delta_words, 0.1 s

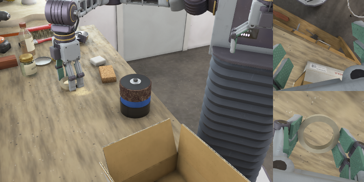R -218 488 780, -1 100 0, 63 1 -77, 68. L 345 345 705, 0 100 0, 94 0 -35, 112. Camera 645, 1 56 83, 100 -1 0

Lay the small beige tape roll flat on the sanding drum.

R right 48 up 15 away 10 tipright 1 close 12 L right 0 tipaway 0
